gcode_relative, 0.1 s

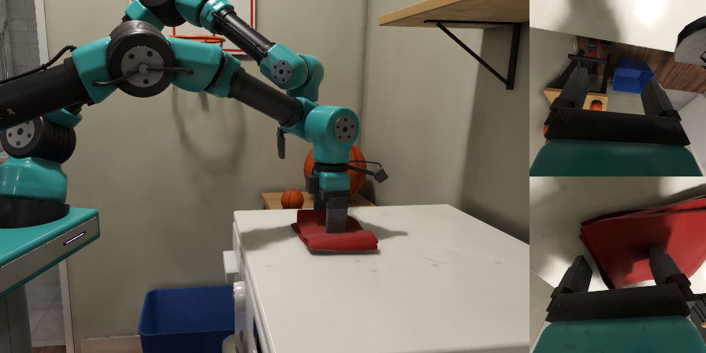R 746 112 877, 0 -1 -100, 31 -95 1, 91. L 666 288 984, 1 0 -100, -95 -30 0, 84. Camera 777 -785 1156, -18 96 -21, 98 18 1

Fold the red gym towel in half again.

T1 G91 G1 X-0.6 Y1.6 Z0.0 A0.0 B0.0 C0.0 S93.4
T2 G91 G1 X0.2 Y-0.4 Z0.0
